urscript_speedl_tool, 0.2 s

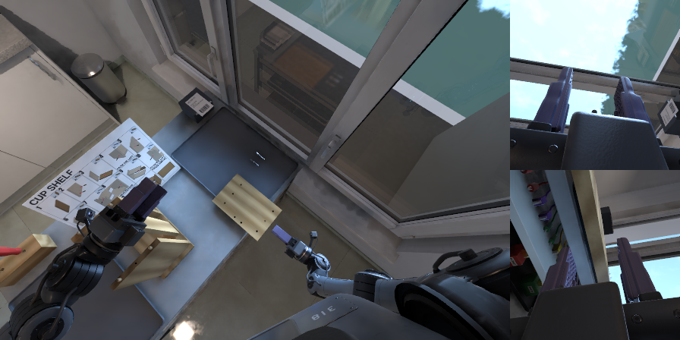R 86 924 61, -77 1 64, 0 -100 0, 47. L -220 463 117, 59 0 81, 0 100 0, 47. Base. Camera 947, 0 94 33, 100 0 0

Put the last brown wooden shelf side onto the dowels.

speedl(in_tool([0.000, 0.000, 0.025, 0.00, 0.00, 0.00]), a=5) # right
rq_move(128) # right
speedl(in_tool([0.000, 0.000, 0.000, 0.00, 0.00, 0.00]), a=5) # left
rq_move(127) # left
set_base([0.000, 0.000, 0.00])
